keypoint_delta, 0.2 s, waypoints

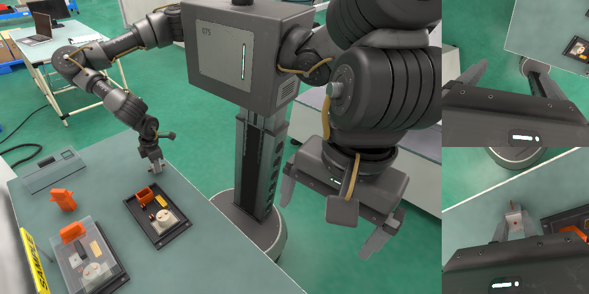R -270 689 686, 0 100 0, 54 0 -84, 27. L 141 313 196, 0 100 0, -74 0 68, 110. Base. Camera 719, -1 65 76, 100 2 0

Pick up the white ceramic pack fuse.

R500484499516501479485501522 L500500500 B500500500
